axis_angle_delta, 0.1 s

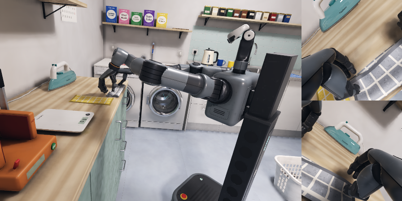R 736 274 934, 33 27 -90, 70 57 43, 25, tips 16 26 124, 25 68 125, 6 67 125, -14 68 121. L 621 407 936, -17 -12 -98, -76 -62 21, 25, tips 17 -26 123, 25 -68 124, 6 -68 124, -14 -68 121. Camera -252 971 1282, 63 -68 -36, -71 -70 9

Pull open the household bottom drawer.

right position: -0.3 -0.5 2.1; rotation: 0.54 -0.84 0.00 2.0; gripper: 3.4; thumb: 0.0 -0.7 0.0; index: 0.1 0.7 0.0; middle: 0.0 0.8 0.0; ring: -0.1 0.7 0.0
left position: 0.1 0.0 0.9; rotation: 0.45 -0.70 -0.56 1.8; gripper: 3.7; thumb: 0.0 0.8 0.0; index: 0.1 -0.8 0.0; middle: 0.0 -0.8 0.0; ring: -0.1 -0.9 0.0
